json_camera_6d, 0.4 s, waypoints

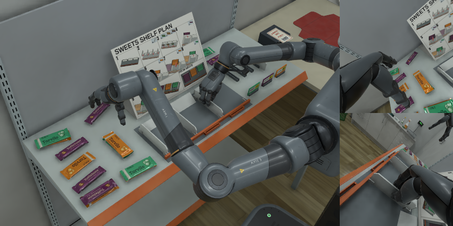R 160 -48 1634, -11 72 68, -69 44 -57, 2, tips 17 36 123, 24 55 125, 6 54 125, -14 42 56. L -189 -7 1289, -4 68 73, 66 57 -50, 96, tips 17 13 122, 29 -106 123, 6 -107 125, -18 -107 121. Base. Camera 1194, 3 -69 -73
{"right": {"position": [0.160, -0.048, 1.634], "rotation": [0.714, 0.535, -0.452, -0.692, 0.438, -0.574], "gripper": 0.002, "thumb": [0.017, 0.036, 0.123], "index": [0.024, 0.055, 0.125], "middle": [0.006, 0.054, 0.125], "ring": [-0.014, 0.042, 0.056]}, "left": {"position": [-0.189, -0.007, 1.289], "rotation": [0.753, -0.460, 0.471, 0.657, 0.568, -0.495], "gripper": 0.096, "thumb": [0.017, 0.013, 0.122], "index": [0.029, -0.106, 0.123], "middle": [0.006, -0.107, 0.125], "ring": [-0.018, -0.107, 0.121]}, "base": [0.000, 0.000, 0.000]}

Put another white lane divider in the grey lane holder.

{"right": {"position": [0.160, -0.048, 1.633], "rotation": [0.714, 0.536, -0.451, -0.692, 0.438, -0.574], "gripper": 0.020, "thumb": [0.017, 0.027, 0.123], "index": [0.025, 0.066, 0.125], "middle": [0.006, 0.065, 0.125], "ring": [-0.014, 0.041, 0.061]}, "left": {"position": [-0.189, -0.007, 1.289], "rotation": [0.753, -0.460, 0.471, 0.657, 0.568, -0.495], "gripper": 0.096, "thumb": [0.017, 0.013, 0.122], "index": [0.029, -0.106, 0.123], "middle": [0.006, -0.107, 0.125], "ring": [-0.018, -0.107, 0.121]}, "base": [0.000, 0.000, 0.000]}
